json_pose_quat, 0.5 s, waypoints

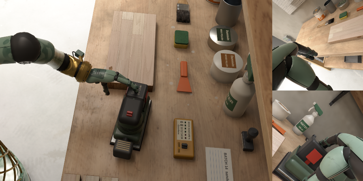R 473 -404 80, 32 -45 -84, 48 -69 55, 81, tips 13 -11 103, 18 94 102, 4 97 103. L 373 -56 300, 0 0 -100, -100 0 0, 81, tips 13 10 103, 18 -89 104, 3 -89 105. Camera 37 -889 991, 42 41 -81, 75 -66 6
{"right": {"position": [0.473, -0.404, 0.080], "rotation": [0.271, 0.914, 0.287, 0.088], "gripper": 0.081, "thumb": [0.013, -0.011, 0.103], "index": [0.018, 0.094, 0.102], "middle": [0.004, 0.097, 0.103]}, "left": {"position": [0.373, -0.056, 0.300], "rotation": [0.000, -0.707, 0.707, -0.001], "gripper": 0.081, "thumb": [0.013, 0.010, 0.103], "index": [0.018, -0.089, 0.104], "middle": [0.003, -0.089, 0.105]}}

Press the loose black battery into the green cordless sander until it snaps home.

{"right": {"position": [0.474, -0.404, 0.099], "rotation": [0.244, 0.922, 0.292, 0.076], "gripper": 0.071, "index": [0.018, 0.076, 0.108], "middle": [0.004, 0.072, 0.107]}, "left": {"position": [0.381, -0.062, 0.297], "rotation": [0.000, -0.707, 0.707, 0.002]}}
